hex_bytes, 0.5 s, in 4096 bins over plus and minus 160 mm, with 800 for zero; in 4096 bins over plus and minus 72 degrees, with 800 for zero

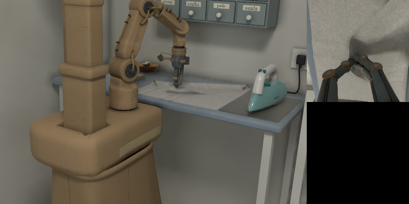R 112 431 1646, 1 100 3, 31 -3 95, 0, tips 0 -13 121, 10 -3 122, -10 -3 122. Camera 472, 1 30 95, 100 -3 0

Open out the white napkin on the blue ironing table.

8C6A4A71E7FC7FC770FFF80080C7FF800800800800800800
